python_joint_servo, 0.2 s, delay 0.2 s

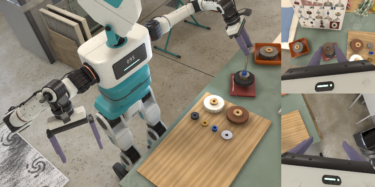R joints 146 81 -102 112 98 -115 54, 367 -443 340, 31 -14 -94, -42 -91 0, 128. L joints 102 83 -75 110 79 -93 44, 473 477 264, 47 17 -87, 34 -94 0, 50. Torso joints 382. Camera 982 -548 1166, -57 39 -72, 68 72 -15
right.servo_j([2.540, 1.412, -1.775, 1.961, 1.709, -2.010, 0.946])
right.gripper.move(0.128)
left.servo_j([1.772, 1.452, -1.316, 1.913, 1.371, -1.621, 0.761])
left.gripper.move(0.050)
torso.move(0.382)

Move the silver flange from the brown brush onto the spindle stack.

left.servo_j([1.740, 1.474, -1.331, 1.940, 1.357, -1.580, 0.775])
left.gripper.move(0.044)
